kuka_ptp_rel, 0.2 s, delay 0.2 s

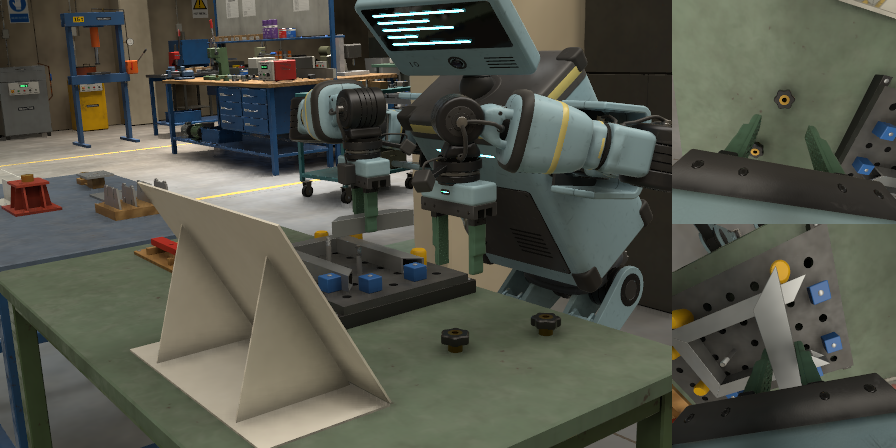R joints 134 0 -84 78 99 -98 -93, 492 73 137, 0 0 -100, 13 99 0, 30. L joints 132 58 -84 91 95 -103 35, 544 375 137, 0 0 -100, 1 -100 0, 62. Torso joints 305. Base. Camera 1335 1242 465, -54 -81 -22, -83 56 -5

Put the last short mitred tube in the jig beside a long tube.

R: PTP_REL {A1 -1.93, A2 -1.68, A3 -2.23, A4 -1.93, A5 -0.94, A6 2.21, A7 -1.24}
R: GRIP(0.0)
L: PTP_REL {A1 -0.17, A2 -0.04, A3 -0.08, A4 -0.01, A5 -0.06, A6 0.15, A7 0.01}
SET_torso({t1 1.3})
